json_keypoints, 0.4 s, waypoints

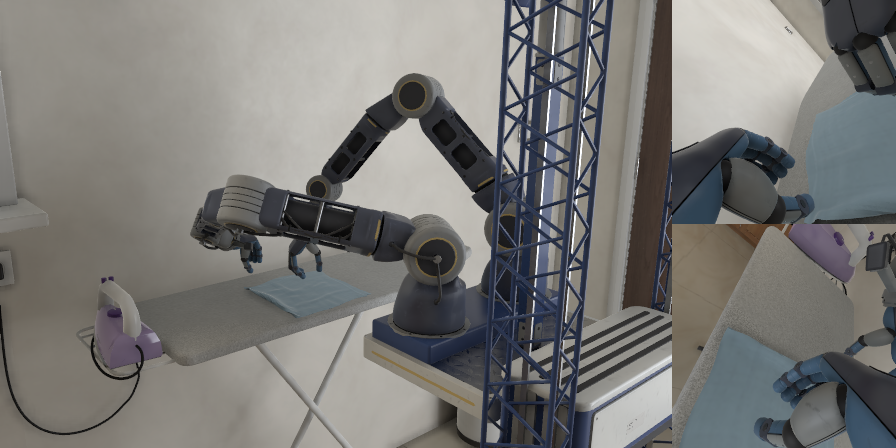R 647 101 969, -9 -33 -94, 49 81 -33, 30, tips 12 18 104, 18 60 105, 3 61 105, -11 61 102. L 788 182 968, 9 -33 -94, -49 81 -33, 30, tips 13 -18 104, 18 -61 105, 3 -61 105, -10 -61 102. Camera -620 1012 1498, 76 -60 -25, -62 -79 0
{"right": {"points": [657.6, 140.8, 1081.9, 634.8, 81.1, 977.4, 659.0, 121.2, 960.9], "thumb": [12.5, 18.4, 104.4], "index": [17.7, 60.3, 105.1], "middle": [3.0, 61.0, 104.9], "ring": [-10.7, 60.9, 102.0]}, "left": {"points": [777.6, 221.7, 1081.1, 776.1, 202.6, 960.1, 800.8, 162.2, 976.5], "thumb": [12.6, -18.1, 104.4], "index": [17.6, -60.8, 105.1], "middle": [3.1, -60.9, 105.4], "ring": [-10.4, -61.2, 102.1]}}

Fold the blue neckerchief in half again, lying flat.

{"right": {"points": [696.3, 43.6, 1088.2, 663.7, 11.4, 974.6, 706.0, 36.2, 966.3], "thumb": [12.6, 18.2, 104.4], "middle": [3.1, 61.1, 104.9]}, "left": {"points": [738.6, 196.9, 1087.1, 728.3, 190.2, 965.2, 771.0, 165.1, 973.3], "thumb": [12.7, -18.0, 104.4], "index": [17.6, -60.9, 105.1], "middle": [3.1, -61.0, 105.3], "ring": [-10.3, -60.6, 102.1]}}
